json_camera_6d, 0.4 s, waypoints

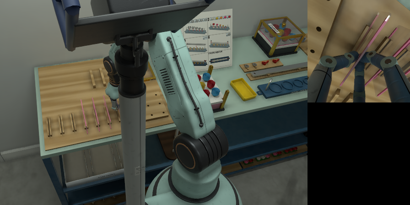R -158 16 1257, -8 65 76, -95 18 -25, 0, tips 0 -8 146, 6 5 145, -5 5 146. Base. Camera 1030, 7 -65 -75
{"arm": {"position": [-0.158, 0.016, 1.257], "rotation": [0.295, 0.740, -0.605, -0.952, 0.177, -0.248], "gripper": 0.000, "thumb": [0.000, -0.008, 0.146], "index": [0.006, 0.005, 0.145], "middle": [-0.005, 0.005, 0.146]}, "base": [0.000, 0.000, 0.000]}

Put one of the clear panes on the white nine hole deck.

{"arm": {"position": [-0.148, -0.028, 1.207], "rotation": [0.295, 0.736, -0.610, -0.953, 0.179, -0.245], "gripper": 0.014, "thumb": [0.000, 0.011, 0.135], "index": [-0.015, -0.008, 0.129], "middle": [0.016, -0.009, 0.129]}, "base": [0.000, 0.000, 0.000]}
